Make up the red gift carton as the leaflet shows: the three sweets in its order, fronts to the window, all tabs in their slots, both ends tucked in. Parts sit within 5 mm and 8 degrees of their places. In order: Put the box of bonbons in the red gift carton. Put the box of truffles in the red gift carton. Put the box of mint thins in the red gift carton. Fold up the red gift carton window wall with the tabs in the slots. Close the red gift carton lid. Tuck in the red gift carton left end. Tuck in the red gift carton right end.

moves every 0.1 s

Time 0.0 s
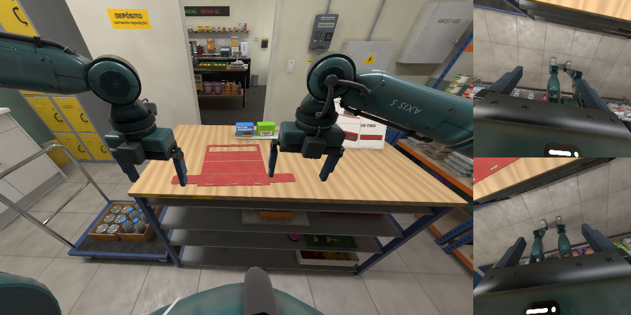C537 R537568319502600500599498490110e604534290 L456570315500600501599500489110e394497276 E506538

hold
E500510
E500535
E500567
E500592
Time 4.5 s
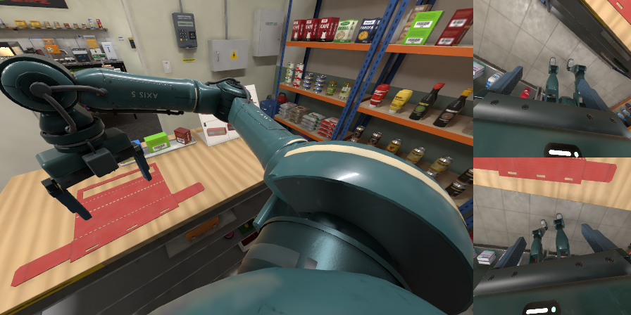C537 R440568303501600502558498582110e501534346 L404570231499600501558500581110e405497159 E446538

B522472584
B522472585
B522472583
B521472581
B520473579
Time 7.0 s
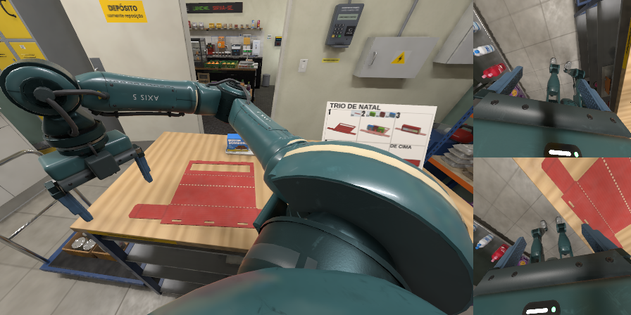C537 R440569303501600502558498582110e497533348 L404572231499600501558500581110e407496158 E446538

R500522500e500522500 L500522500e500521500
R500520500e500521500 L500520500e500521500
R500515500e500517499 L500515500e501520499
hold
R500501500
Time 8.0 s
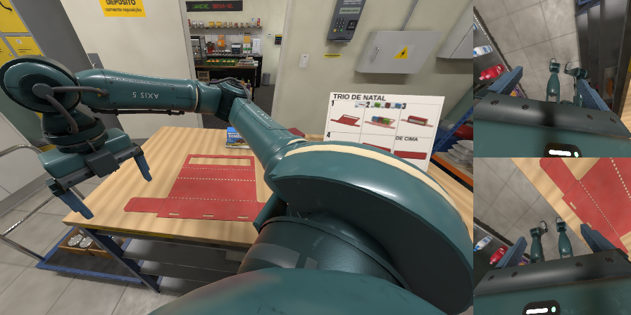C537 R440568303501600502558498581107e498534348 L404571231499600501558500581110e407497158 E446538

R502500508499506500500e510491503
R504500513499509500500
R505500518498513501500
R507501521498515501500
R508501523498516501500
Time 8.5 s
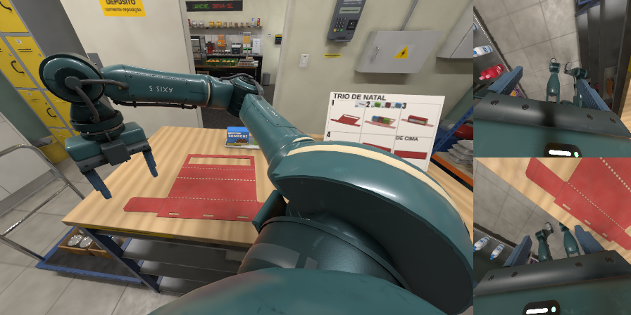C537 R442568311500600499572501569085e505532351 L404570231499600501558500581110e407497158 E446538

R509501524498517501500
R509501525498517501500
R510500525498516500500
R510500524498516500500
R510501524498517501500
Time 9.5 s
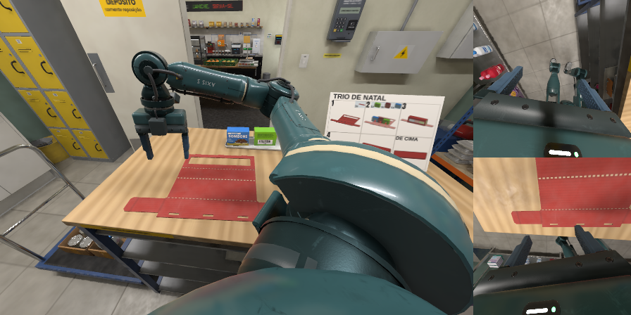C537 R453569338495600492599507515085e528536355 L404570231499600501558500581110e407497158 E446538

R513502526498517501500
R513502526498516501500
R514501526498516500500
R514501527498516500500
R514502527498516501500
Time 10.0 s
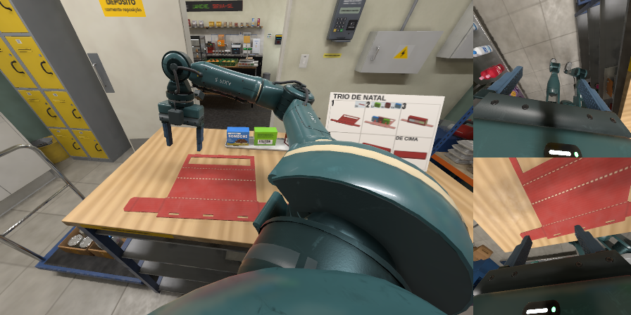C537 R460570352491599490598507484085e538537355 L404570231499600501558500581110e407497158 E446538

R514502528498517501500
R515502528498517501500
R515503528498516500500
R516503527498516500500
R516503528498516501500
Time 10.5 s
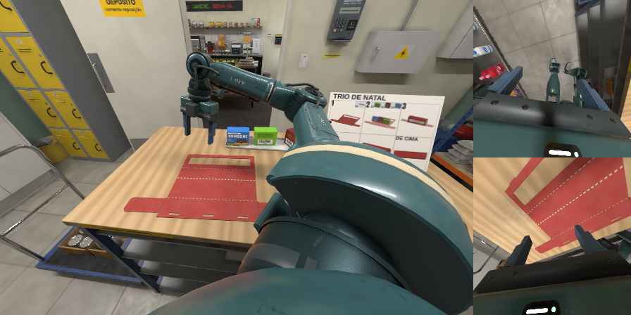C537 R468571367487599490589507455085e546539354 L404570231499600501558500581110e407497158 E446538

R517502529499517501500
R517503530499517500500
R516503529498516500500
R516503529498516501500
R516503530498517501500
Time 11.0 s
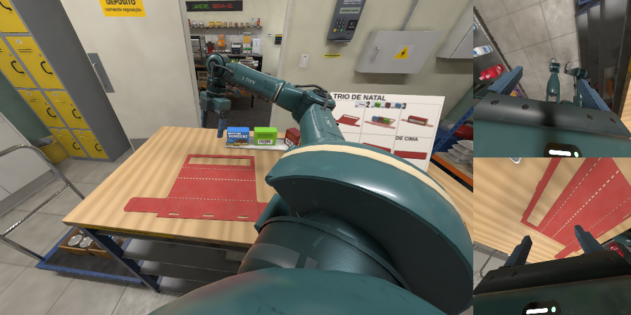C537 R478573384482598491569506428085e552540353 L404570231499600501558500581110e407497158 E446538

R517504530498517501500
R517504530498517501500
R518505530498516500500
R520507531498516500500
R520510531499516501500
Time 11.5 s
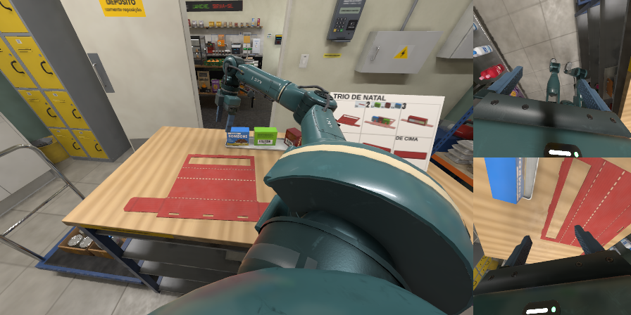C537 R488576400478597493544503410085e553541352 L404571231499600501558500581110e407497158 E446538

R521511531499517501500
R523512532498517500500
R524513532498516500500
R524515533498516501500
R523514532499516501500
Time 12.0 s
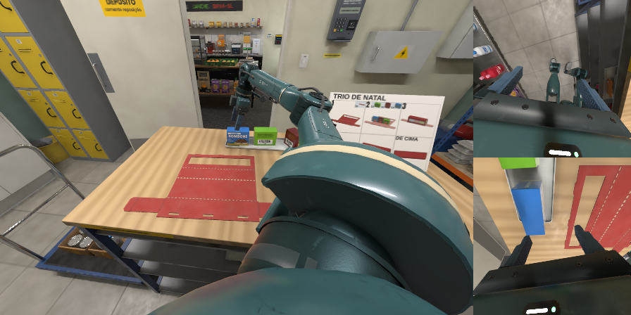C537 R500583418475597496515500401085e550542353 L404570231499600501558500581110e407497158 E446538

R521512528499514500500
R516510522499511500500
R511507515500507500500
R507504509500504500500
R503501504500502500500
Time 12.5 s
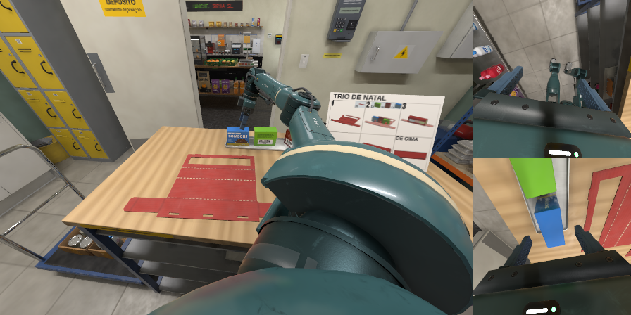C537 R507587426474597498500498400085e544542354 L404570231499600501558500581110e407497158 E446538

R500500501
hold
hold
R500502500
R499505500
R497510500
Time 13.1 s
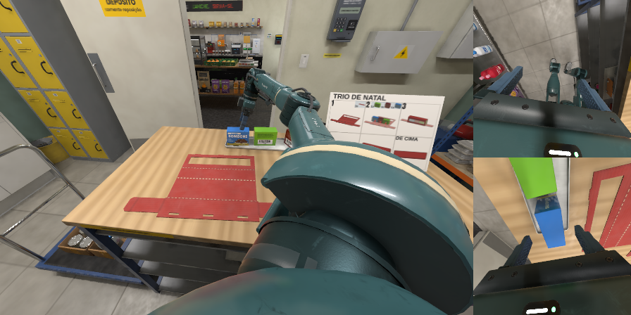C537 R507588426474597498500498400085e544542354 L404570231499600501558500581110e407497158 E446538

R495515501500501500500
R493520500
R493524500
R493526500500501500500
R492526500
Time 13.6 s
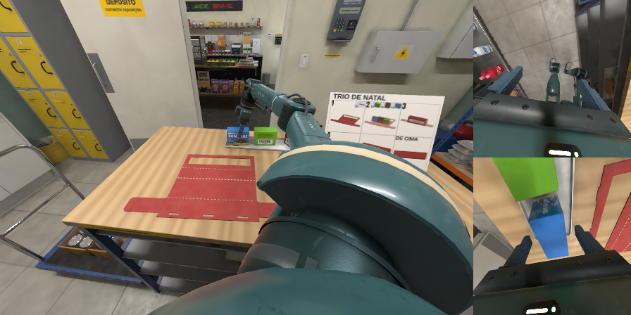C537 R504599426475597499498498400085e542546355 L404570231499600501558500581110e407497158 E446538

R493522500
R494517500
R497512500
R498507501
R499503501
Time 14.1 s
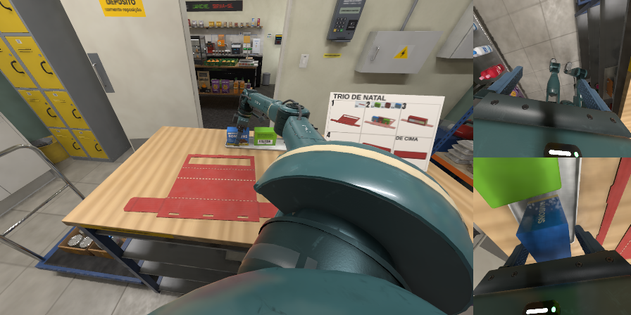C537 R501607426475597499498498400085e539550355 L404570231499600501558500581110e407497158 E446538

hold
hold
R500500500500500500493
hold
R500500500500500500493
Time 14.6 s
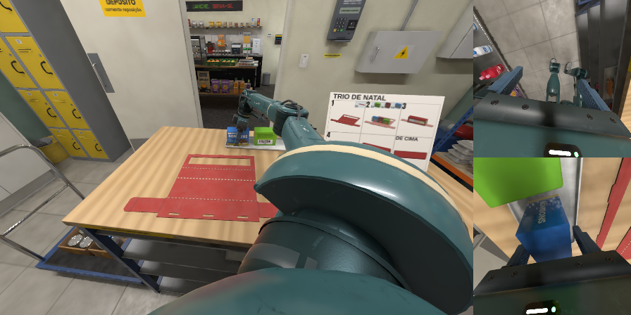C537 R501607427474597499498498400075e539550355 L404570231499600501558500581110e407497158 E446538

R500500500500500500493
R500500500500500500493
R500500500500500500493
R500500500500500500493
R500500500500500500493
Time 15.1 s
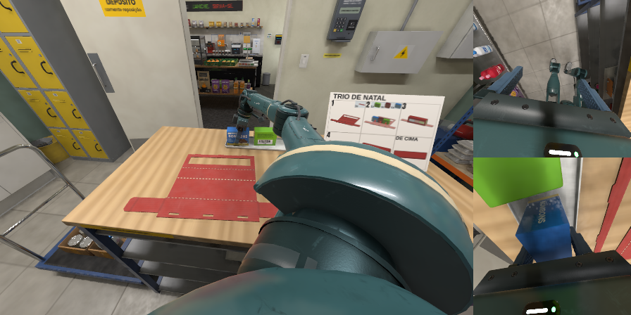C537 R501607427474597499498498400057e539550355 L404570231499600501558500581110e407497158 E446538

R500500500500500500493
R500500500500500500493
R500500500500500500493
R500500500500500500493
hold
hold
R500500500500500500504
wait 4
R500498500
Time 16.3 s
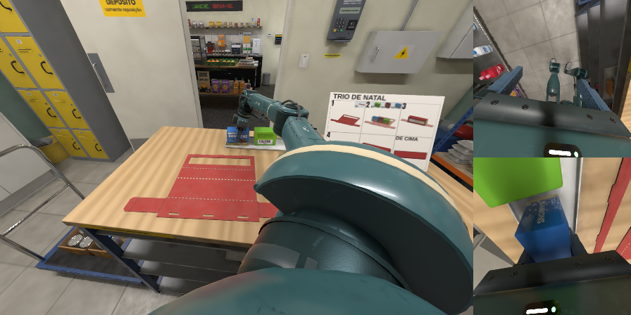C537 R501607427474597499498498400050e539550355 L404570231499600501558500581110e407497158 E446538

R500495499
R500490499
R500485499
R499481498
R497478494
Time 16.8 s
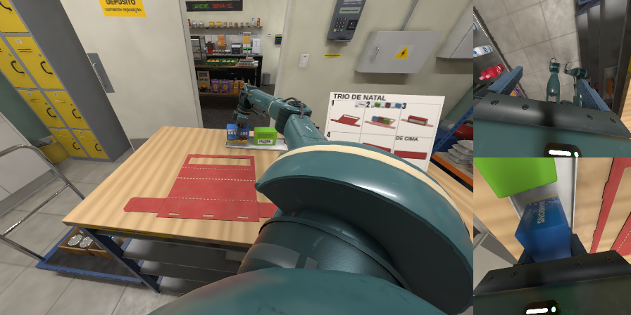C537 R501603426475597499498498400050e541548355 L404570231499600501558500581110e407497158 E446538

R494479484e523490497
R490481472
R487486464
R485490462 L500500500
R484496461
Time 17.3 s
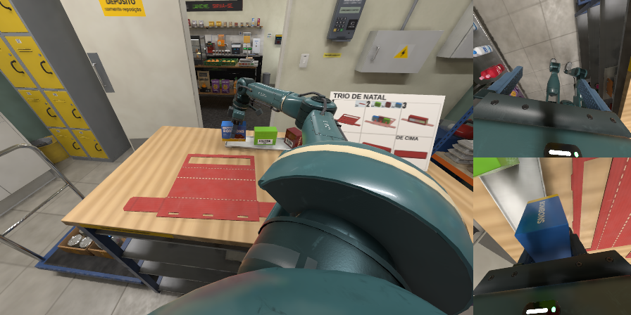C537 R496593414475597500498499400050e555544351 L404570231499600501558500581110e407497158 E446538

R483499461499501500500
R480499460
R478499459
R477500457
R476500455
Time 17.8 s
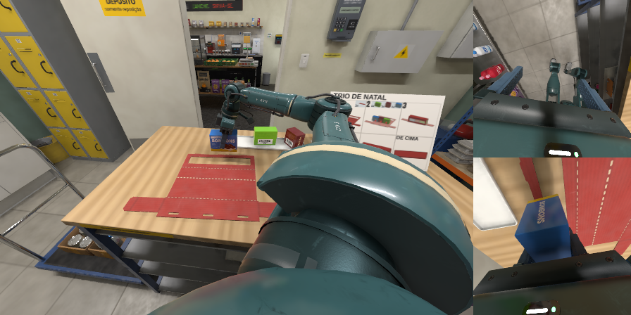C537 R485593391475597499497499400050e562544349 L404570231499600501558500581110e407497158 E446538

R475499455
R474499455
R475499455
R475500455e489498505
R476501456500501500500
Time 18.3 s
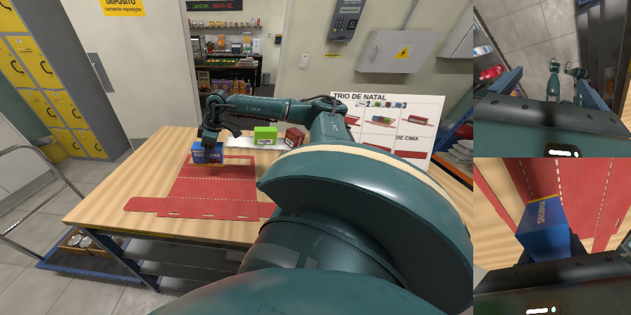C537 R472594367475597499497498400050e559544350 L404570231499600501558500581110e407497158 E446538

R476501457
R478502459
R480501461
R482502465
R484503466
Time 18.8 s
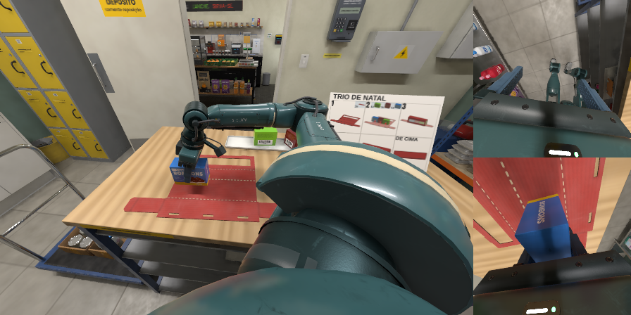C537 R460595346475597500496499400050e549546353 L404571231499600501558500581110e407497158 E446538

R486507468e479501504
R487511469
R489511475
R492510480
R494505488
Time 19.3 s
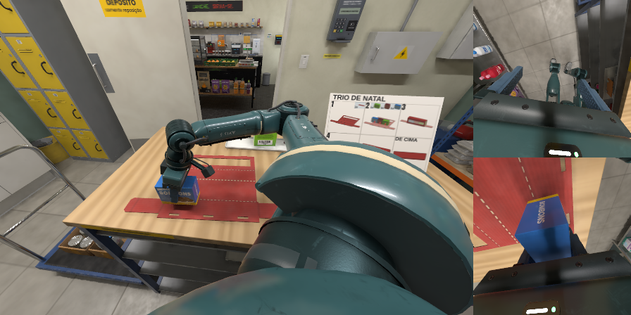C537 R454601331475597500496499400050e539549355 L404572231499600501558500581110e407497158 E446538

R496503492
hold
hold
hold
R500500500
R500501500
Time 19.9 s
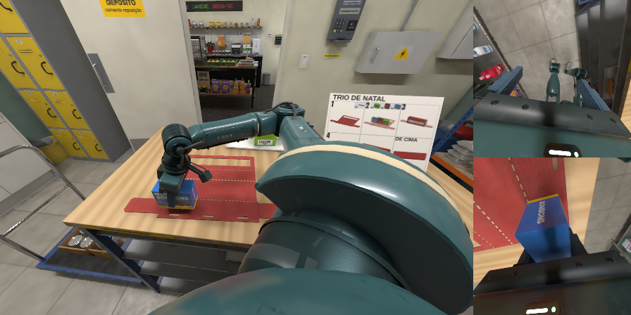C537 R453602329475597500496498400050e537549355 L404571231499600501558500581110e407497158 E446538

R499504499
R499506499
R499508500
R499509500
R499508500
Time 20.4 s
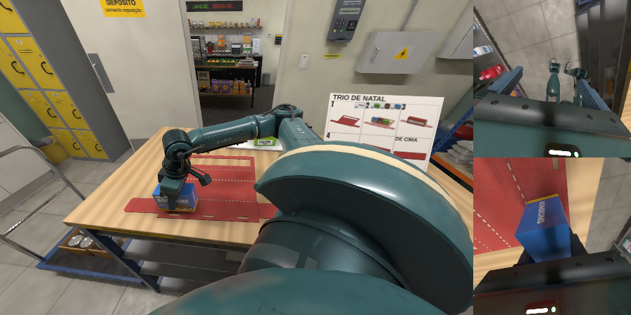C537 R452606329475597500496498400050e536551355 L404571231499600501558500581110e407497158 E446538

R500506500
R500504500
R500503500
hold
hold
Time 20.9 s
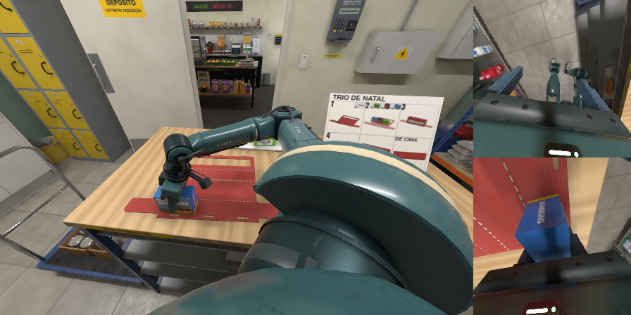C537 R452608329475597500496499400050e536552355 L404571231499600501558500581110e407497158 E446538

hold
R500499500
R501497500
R501496501
R500497502
hold
R500500501
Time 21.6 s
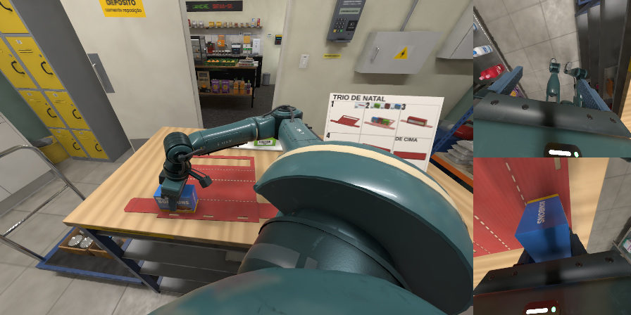C537 R452608330475597499496498400050e536551355 L404571231499600501558500581110e407497158 E446538

R500501500
R500501500
R500501500
hold
hold
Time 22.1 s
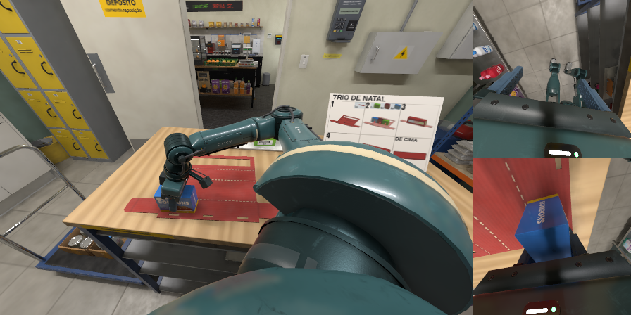C537 R452608330475597500496499400050e537552355 L404571231499600501558500581110e407497158 E446538

R500500500500500500530
hold
hold
hold
hold
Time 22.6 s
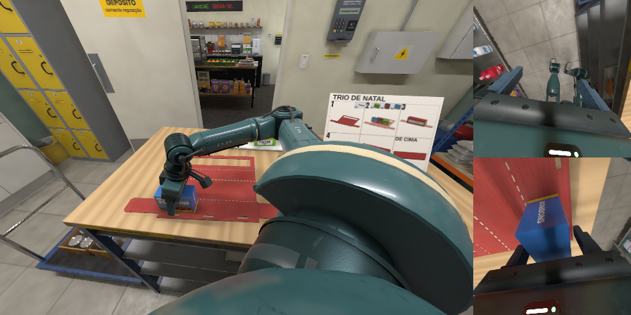C537 R452608330475597500496499400080e537552355 L404571231499600501558500581110e407497158 E446538

hold
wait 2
R500496500
R501492500
R501484500
R501477500
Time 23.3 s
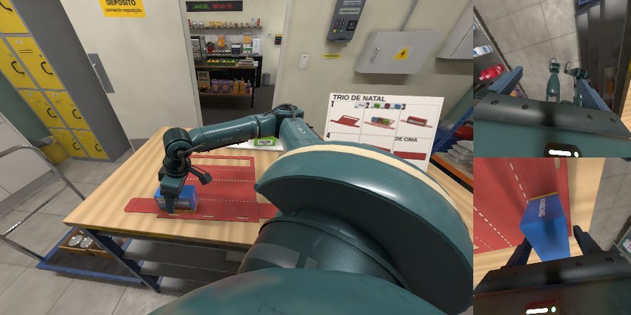C537 R453605330475597500496499400080e537551355 L404571231499600501558500581110e407497158 E446538

R501470499
R502467499
R503472500500503499500
R504479501499507499500
R505485504499513499500
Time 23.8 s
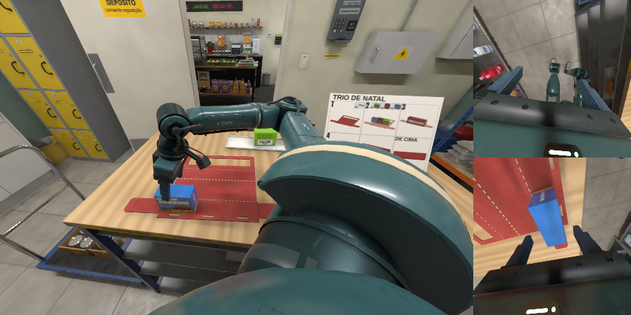C537 R454589330475597501489498401080e537546355 L404571231499600501558500581110e407497158 E446538

R507488507499517498500
R509490510499518498500
R510491513499519498500
R512492516499519498500e508493499
R513493517499519497500
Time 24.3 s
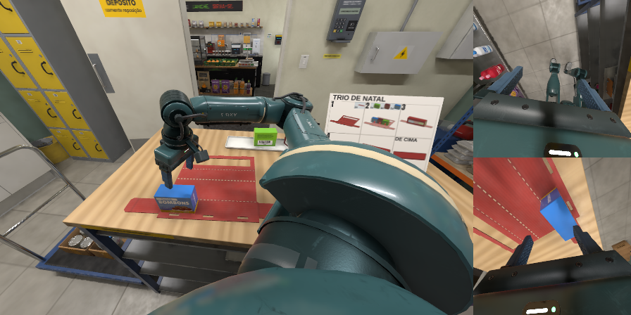C537 R460585336480598507456497410080e540544355 L404572231499600501558500581110e407498158 E446538

R513494518499519497500
R513495518500519498500
R513496517500519498500
R513497515499519498500
R512497514499519499500
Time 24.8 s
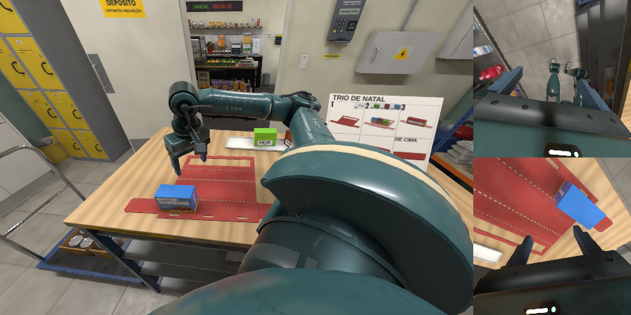C537 R467583345487599511428498431080e544543354 L404572231499600501558500581110e407498158 E446538

R511497514499518499500
R512498515498518499500
R512498514498519500500
R513499514499519500500
R513498514499519500500
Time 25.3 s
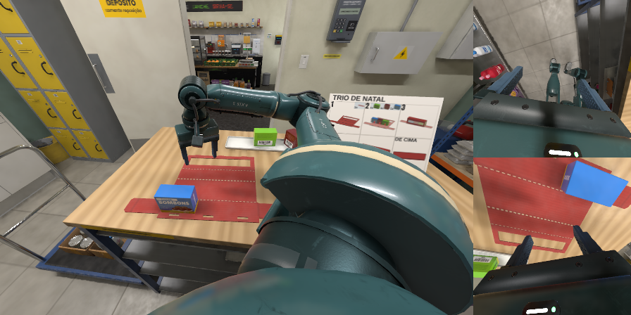C537 R473582352491599512409497460080e549542353 L404572231499600501558500581110e407498158 E446538

R513498515498519500500
R513498515498519499500
R513499515499519499500
R512499515499519500500
R513499515499519500500
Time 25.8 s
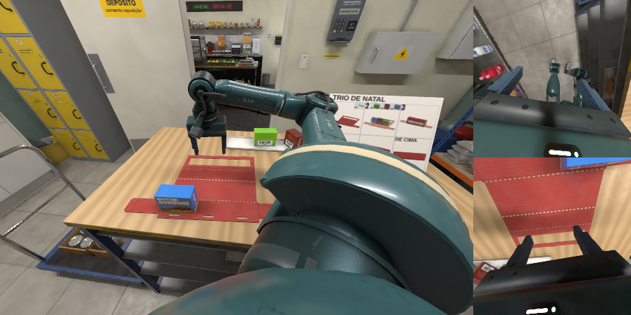C537 R480581360496599511400496494080e554542352 L404572231499600501558500581110e407498158 E446538

R514499515498518500500
R514499515498518500500
R514499515499519500500
R514499515499519499500
R514499515498519499500
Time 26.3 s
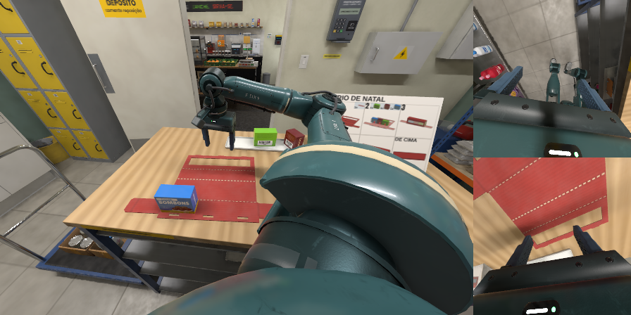C537 R487580368500600509404497528080e558542351 L404572231499600501558500581110e407498158 E446538

R514499514498519500500
R515500514499519500500
R515500514499519500500
R515500514499519500500
R515500514499518500500
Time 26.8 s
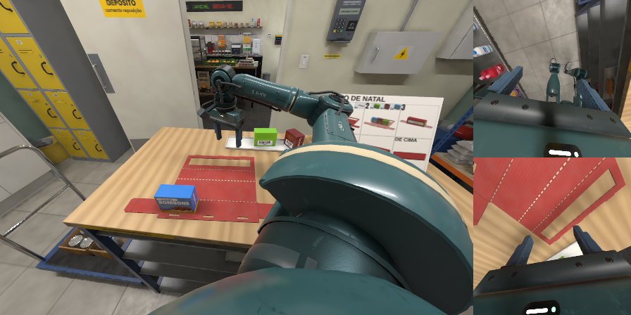C537 R495580375502600506420498560080e561542349 L404572231499600501558500581110e407498158 E446538

R516500514500519500500
R516500514500519501500
R516500513500519501500
R516500513500519501500
R516500513500519501500
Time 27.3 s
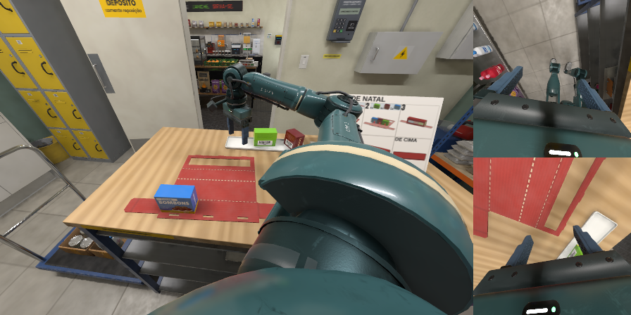C537 R503580382502600505445497584080e566542347 L404572231499600501558500581110e407498158 E446538

R516500513500518501500
R517500513500519501500
R517500513500519501500
R518500513500519501500
R519500513500519501500
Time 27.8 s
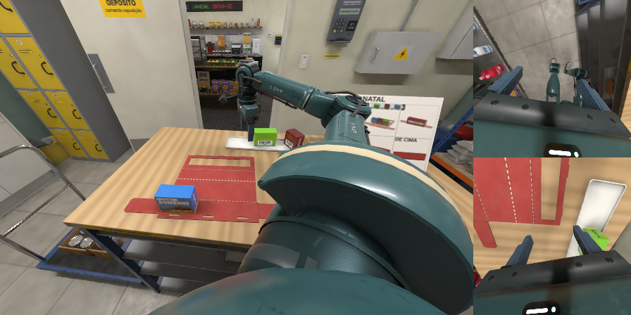C537 R512580389502600503478497597080e569542345 L404572231499600501558500581110e407498158 E446538

R518500513500518501500
R519500513500518501500
R519500513500519501500
R520500513499519501500
R521500513499519500500
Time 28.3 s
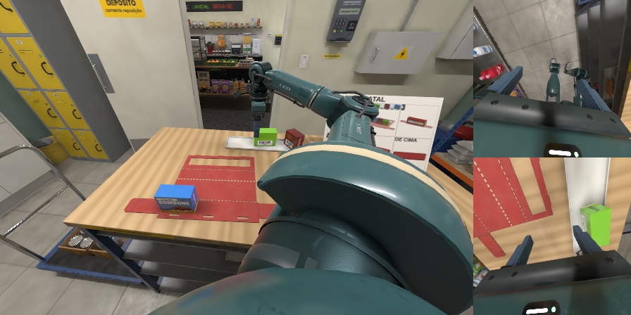C537 R522580396501600502512498599080e572541343 L404572231499600501558500581110e407498158 E446538

R522500513500519500500
R522500513500519501500
R523500514500519501500
R523501514500519500500
R525501514500519500500
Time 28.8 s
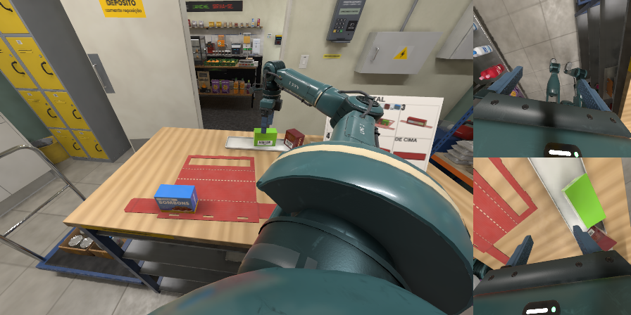C537 R534580403501600501546499589080e574541342 L404572231499600501558500581110e407498158 E446538

R528502514501519500500e502503499
R530502515501519500500
R531502515500519500500
R532502514500519500500
R532504513500519499500
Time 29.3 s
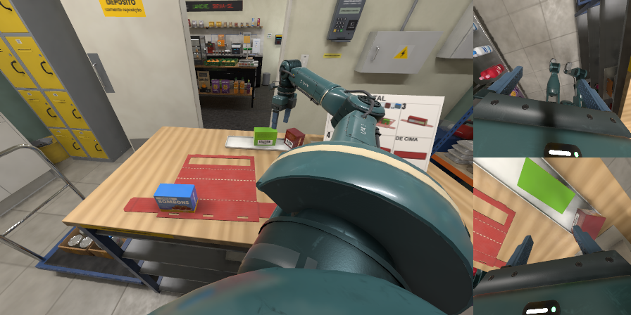C537 R548580411500600501571499570080e574541342 L404571231499600501558500581110e407497158 E446538

R532504512500519499500
R531505512500518500500
R531507511501516500500
R530509510501513499500
R525509508500510499500
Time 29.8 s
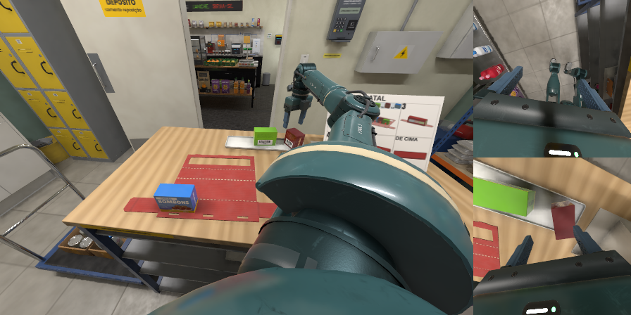C537 R566584417501600501590498543080e572541343 L404571231499600501558500581110e407497158 E446538

R520508506500508500500
R514506504501505500500
R508504503501503500500
R504502501
hold
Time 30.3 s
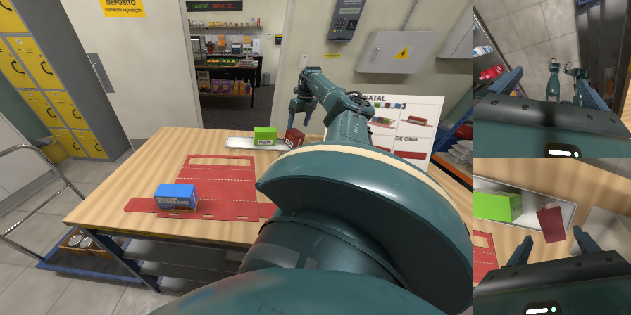C537 R572586419501600501593498537080e571541344 L404571231499600501558500581110e407497158 E446538

hold
hold
R500502500
R500505501
R500510501
R500515501
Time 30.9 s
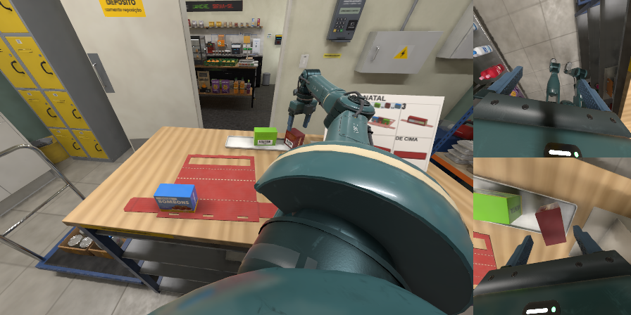C537 R572589419501600501593498537080e571542344 L404571231499600501558500581110e407497158 E446538

R501521501
R501525502
R501527502500499500500
R501527502
R501523501
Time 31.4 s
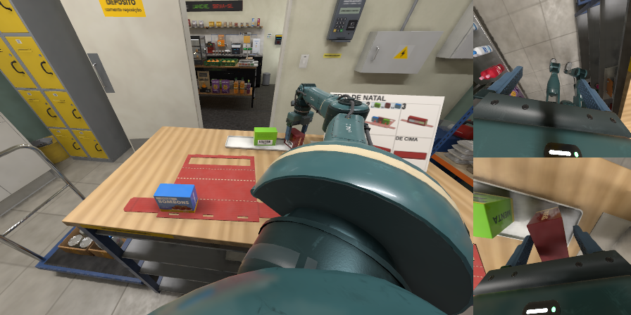C537 R572603420501600501593498538080e570543345 L404571231499600501558500581110e407497158 E446538

R501518501
R500512501
R500507501500499500500
R500503500
hold
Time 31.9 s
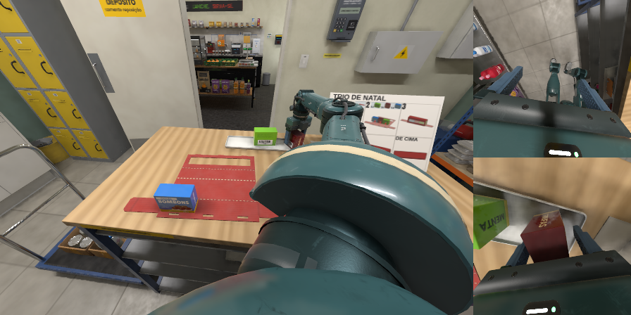C537 R572608420501600501592498539080e568545346 L404571231499600501558500581110e407497158 E446538

hold
hold
R500500500500500500493
hold
hold
R500500500500500500493
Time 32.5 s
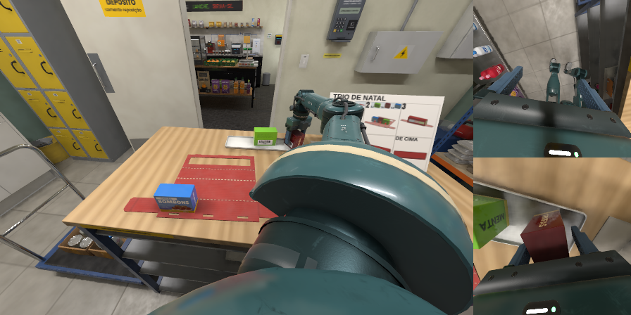C537 R572608420501600501592498539069e568545346 L404571231499600501558500581110e407497158 E446538

hold
R500500500500500500493
hold
R500500500500500500493
hold
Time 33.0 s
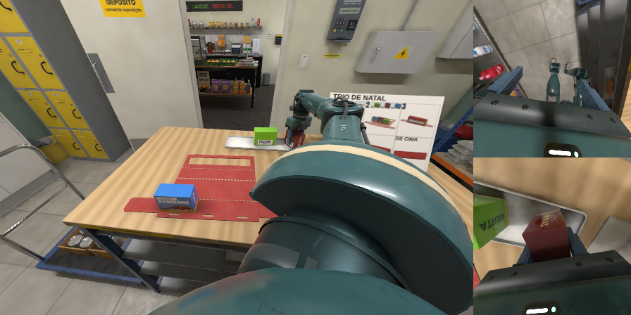C537 R572608420501600501592498539052e568545346 L404571231499600501558500581110e407497158 E446538

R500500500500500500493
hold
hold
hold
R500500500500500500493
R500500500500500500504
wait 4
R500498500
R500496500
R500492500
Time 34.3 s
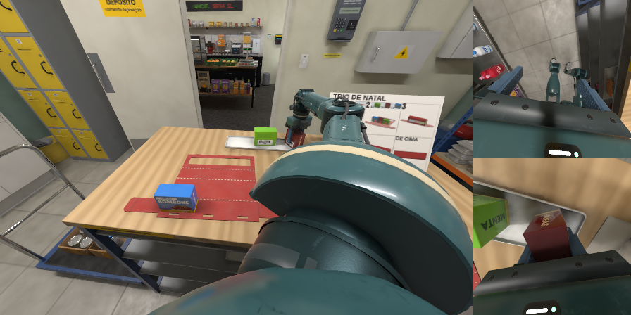C537 R572607420501600501592498539049e568545345 L404571231499600501558500581110e407497158 E446538

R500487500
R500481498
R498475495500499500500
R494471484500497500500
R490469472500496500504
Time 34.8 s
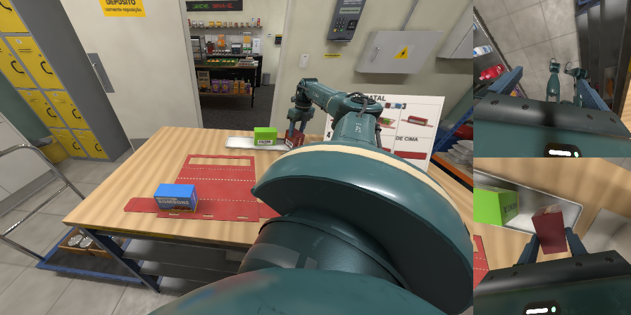C537 R571595416502600502591498541050e574541342 L404571231499600501558500581110e407497158 E446538

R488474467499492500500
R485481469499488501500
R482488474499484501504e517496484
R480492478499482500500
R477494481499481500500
